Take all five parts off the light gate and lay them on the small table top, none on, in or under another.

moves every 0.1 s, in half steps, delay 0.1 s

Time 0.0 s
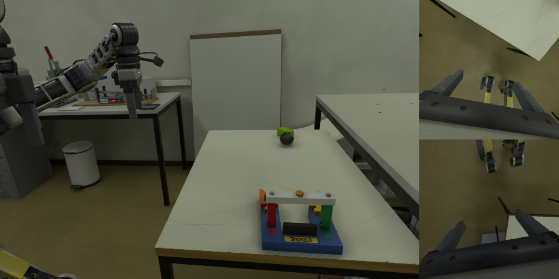C521 R423541345500600500489500599110e401519284 L442550445500600500511500401110e389526483

hold
B502500504
B507500513
B514500526
L501502502 B521501540
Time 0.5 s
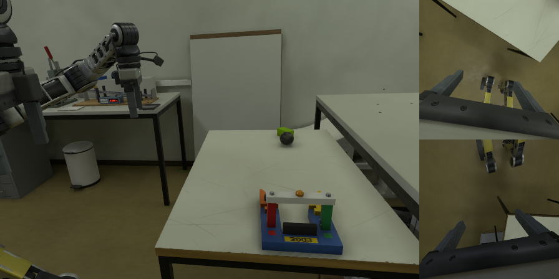C521 R425541347500600500487500599110e403519286 L442550448500600500514500401110e389526484

R501500502 B527501552
B532502561
R501500502 L499500502 B536502568
B539503573
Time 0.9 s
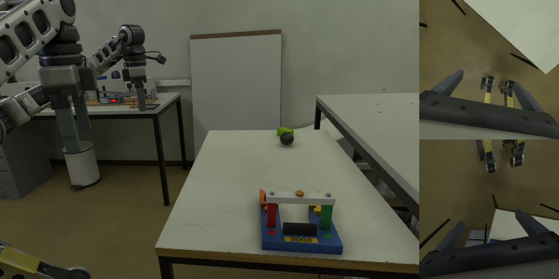C521 R442541366500600500471500596110e427519300 L442550468500600500529500404110e384526493

B540503576
B540503576
B539502573
B536502569
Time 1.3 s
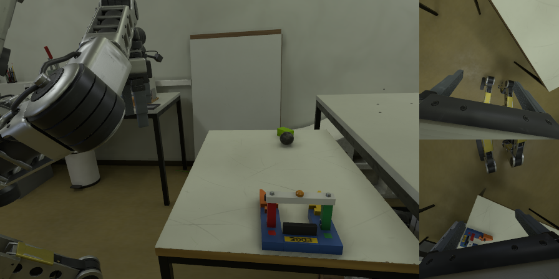C521 R459541396500600500450500587110e459519328 L436550495500600500550500413110e374526507

B532502562
B527502552
B522501541
L501500498 B515500529
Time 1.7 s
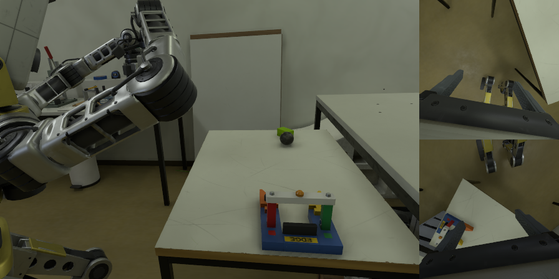C521 R468541423500600500435500576110e483519361 L427550516500600500565500424110e361526517

R501500498 B508500516
R499500496 L501498496
hold
hold
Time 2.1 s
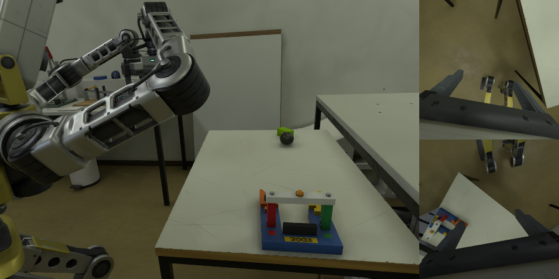C521 R468541427500600500433500574110e486519365 L425550519500600500567500426110e360526518

hold
hold
R512506493500504500460e498498485
R528514483500510500460e497496466
R550524468500516500461e495498445
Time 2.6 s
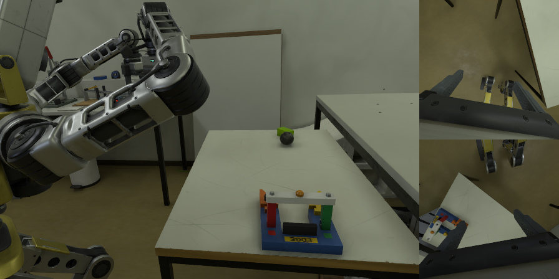C521 R469542426500600500433500575089e486519364 L425550519500600500567500426110e360526518

R569534459500522500500e490500433
R581540454500526500500e488506430
R586540451500528500500e494518440
R585540449500528500500e499530450
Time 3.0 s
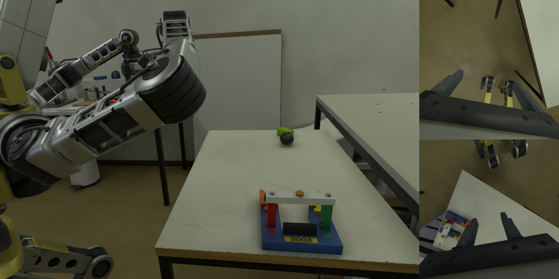C521 R483549418500600500446500584050e484519351 L425550519500600500567500426110e360526518

R585542449500528500500e500536456
R584542451501528498500
R586542451501528498500
R586542451498528499500
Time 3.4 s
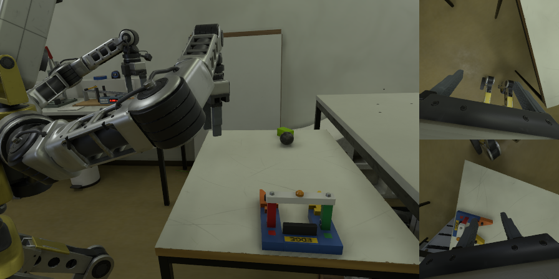C521 R503559406500600500467499594050e484528339 L425550519500600500567500426110e360526518

R586542451498528499500
R584540451501528498500
R585540449501528498500
R585542449501528498500e501510496
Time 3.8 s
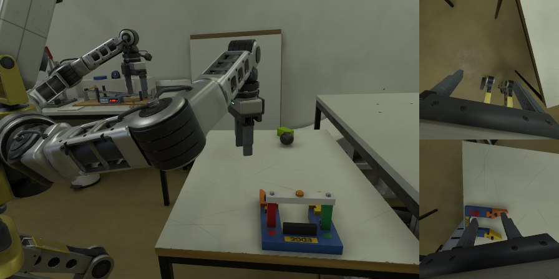C521 R519567396499600500485500599050e484532337 L425550519500600500567500426110e360526518

R586542451500528500500e504504507
R583538455501526498500
R576536457499524498500
R559528467499518498500
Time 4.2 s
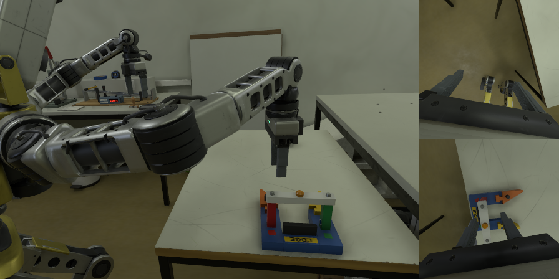C521 R537575385499600500505500600050e485534338 L425550519500600500567500426110e360526518

R538518482501512498500
R519508493
R506502500500502500500
hold
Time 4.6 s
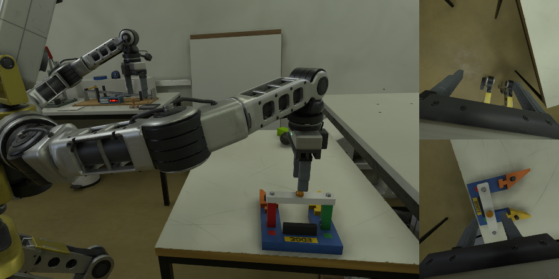C521 R546580380500600500515500599050e486535341 L425550519500600500567500426110e360526518

hold
R500508500
R500520500
R499536502
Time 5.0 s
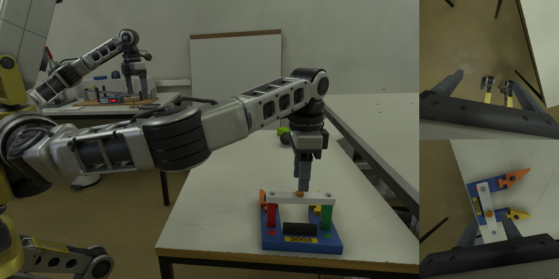C521 R546581380500600500515500599050e486535341 L425550519500600500567500426110e360526518

R501546502
R501540502
R499528502
R499514502
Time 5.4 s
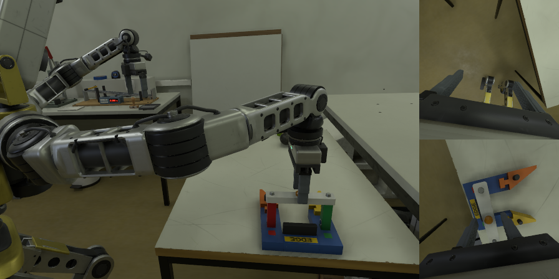C521 R547589380500600500515500599050e487538341 L425550519500600500567500426110e360526518

R500504500
hold
R500500500500500500460
R500500500500500500460
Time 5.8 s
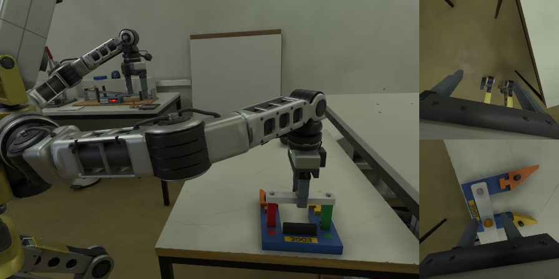C521 R546591380500600500515500599039e487539340 L425550519500600500567500426110e360526518

R500500500500500500462
hold
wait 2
R500490500
R500476500
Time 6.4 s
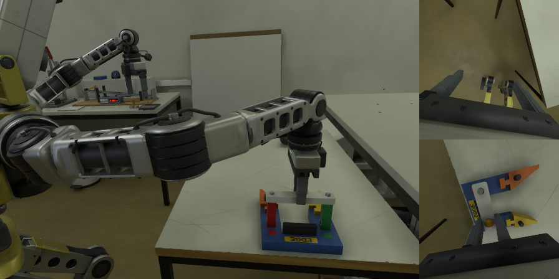C521 R546591380500600500515500599025e487539340 L425550519500600500567500426110e360526518

R500460500
R500452500
R500458500
R499470502
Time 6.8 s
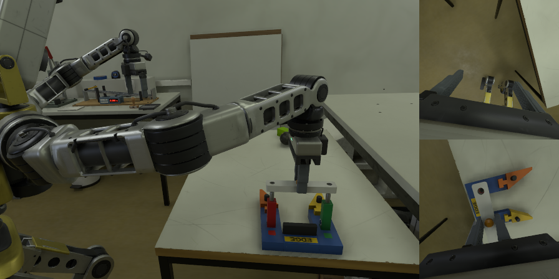C521 R547582380500600500515500599025e486537341 L425550519500600500567500426110e360526518

R500484500
hold
R500500500
hold
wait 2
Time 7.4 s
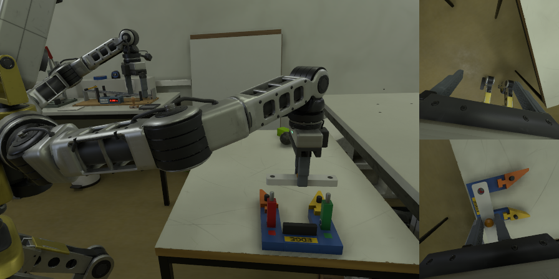C521 R547579380500600500515500599025e487535342 L425550519500600500567500426110e360526518

R500508516
R499518535
R497530563
R495542584e513500549
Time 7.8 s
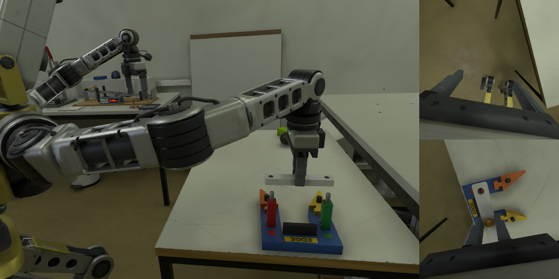C521 R546582385500600500515500599025e487536344 L425550519500600500567500426110e360526518

R494550596e516504563
R495552598e512510568
R495556600
R495556598
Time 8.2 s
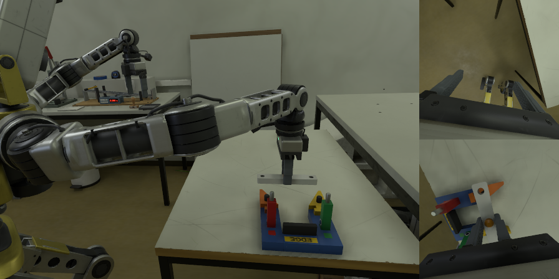C521 R545593406499600500515500599025e491537357 L425550519500600500567500426110e360526518

R494560596
R494562590
R495560571
R497554549
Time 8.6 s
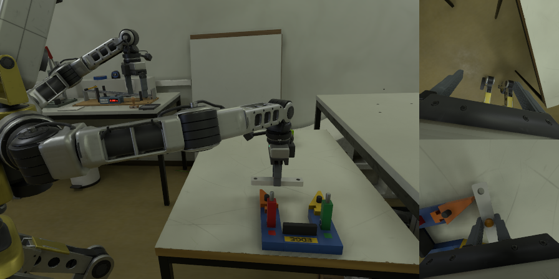C521 R544606426499600500515500599025e492543375 L425550519500600500567500426110e360526518

R500542523
R500530506
R502514501
hold
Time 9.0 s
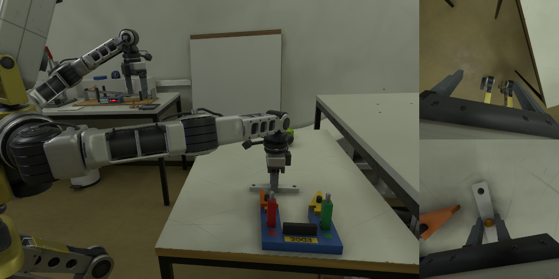C521 R544614430500600500515500599025e491548383 L425550519500600500567500426110e360526518

hold
R501502498500500500525
hold
hold
hold
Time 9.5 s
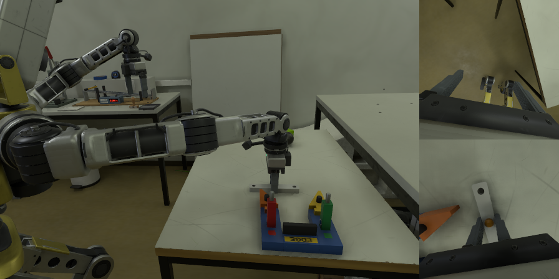C521 R544614430500600500515500599025e491549383 L425550519500600500567500426110e360526518

hold
hold
hold
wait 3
R499482502
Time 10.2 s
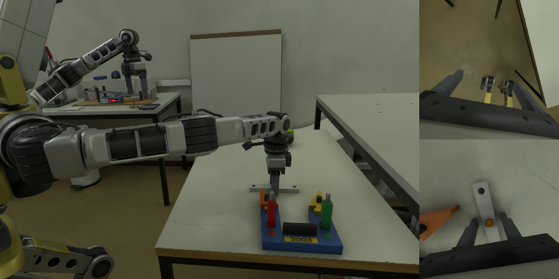C521 R544615430500600500515500599050e491549383 L425550519500600500567500426110e360526518

R498466499499500498500
R494452486497500489500
R489448472498500479500
R483450458497500472500
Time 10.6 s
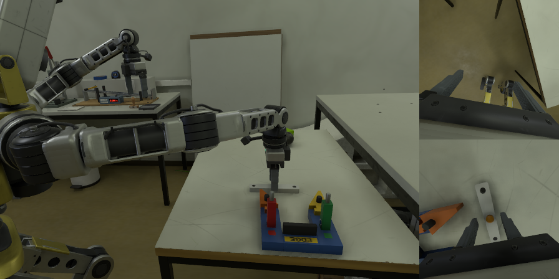C521 R543608429503600499515501599050e491545379 L425550519500600500567500426110e360526518

R473458447496500470500
R467464439495500467500e488462401
R463466432495500465500e482474402
R462466429495500465500
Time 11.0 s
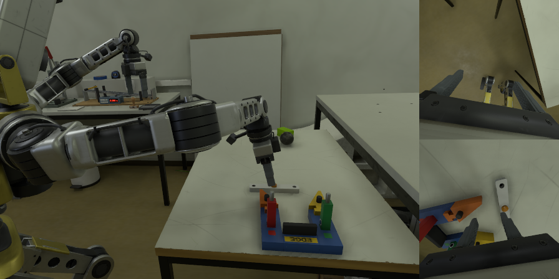C521 R539599418526596496515500599050e490536357 L425550519500600500567500426110e360526518

R460466427493500465500
R460468427494500463500
R461470425494500463500
R464476421491500464500
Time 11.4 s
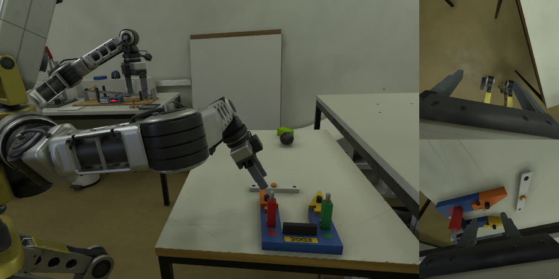C521 R530591403551586493515499599050e485536337 L425550519500600500567500426110e360526518

R466482420491500464500
R475494433494500469500
R490508456496500476500
R501514475496500486500
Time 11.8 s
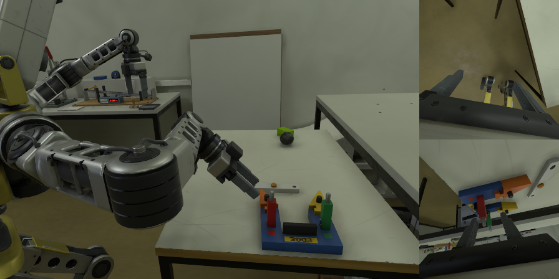C521 R523587387571569490515499599050e476545321 L425550519500600500567500426110e360526518

R503510490497500495500
hold
hold
R509506498
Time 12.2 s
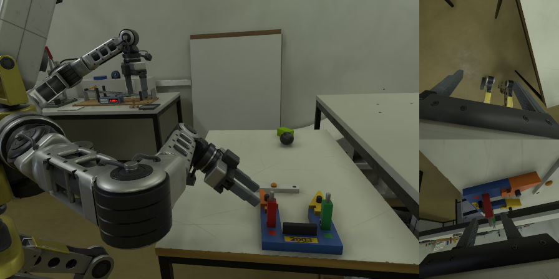C521 R523589384576565489515500599050e474547319 L425550519500600500567500426110e360526518

R518516497
R530526496
R537530496
R533528495
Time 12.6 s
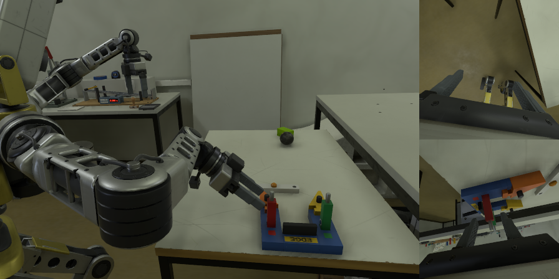C521 R527592383575565488515500599050e475548319 L425550519500600500567500426110e360526518

R522520496501500498500
R511510499
hold
hold
